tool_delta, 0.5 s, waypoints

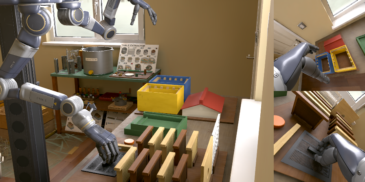R -121 577 1077, 7 100 -3, 93 -7 -35, 17, tips 16 33 124, 21 64 125, 4 65 125, -13 65 121, -28 67 109. L 30 133 1714, 0 100 0, -100 0 9, 96, tips 15 12 123, 21 -106 124, 4 -106 125, -13 -107 122, -28 -104 102. Base. Camera 605, -1 28 96, 100 2 0

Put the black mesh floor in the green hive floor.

R500499503500500500502t499497501i500501500m500499500r501500500l500499500 L500499500 B500500500
